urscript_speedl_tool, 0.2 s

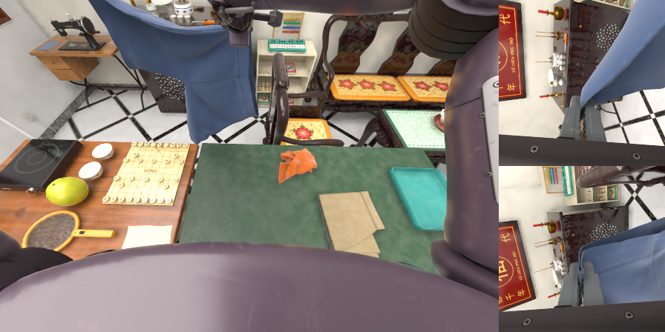R -21 202 614, 4 47 88, -2 88 -47, 3. L -450 98 633, 3 47 88, -2 88 -47, 4. Base. Head 2 58. Camera 1611, 0 85 53, 100 0 0

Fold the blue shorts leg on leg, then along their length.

speedl(in_tool([0.000, 0.000, 0.000, 0.00, 0.00, 0.00]), a=5) # right
rq_move(254) # right
speedl(in_tool([0.000, 0.000, 0.000, 0.00, 0.00, 0.00]), a=5) # left
rq_move(241) # left
set_base([0.000, 0.000, 0.00])
set_head([0.00, 0.00])
